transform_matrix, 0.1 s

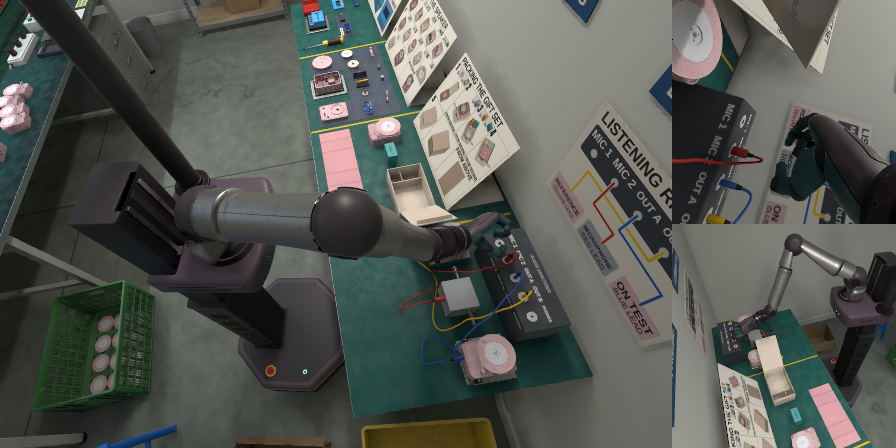R 726 44 207, 87 -30 -39, 36 93 10, 15, tips 17 26 106, 17 68 108, 7 43 74, -10 40 66, -21 39 59. Base. Camera 402 -338 997, -12 49 -87, 99 4 -11
matrix: -0.328 0.364 0.872 0.726 0.230 0.926 -0.300 0.044 -0.917 0.102 -0.387 0.207; gripper: 0.015; thumb: 0.017 0.026 0.106; index: 0.017 0.068 0.108; middle: 0.007 0.043 0.074; ring: -0.010 0.040 0.066; little: -0.021 0.039 0.059
base: 0.000 0.000 0.000

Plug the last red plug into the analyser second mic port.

matrix: -0.344 0.292 0.892 0.708 0.204 0.951 -0.233 0.039 -0.916 0.102 -0.387 0.232; gripper: 0.023; thumb: 0.016 0.019 0.107; index: 0.017 0.074 0.108; middle: 0.007 0.044 0.074
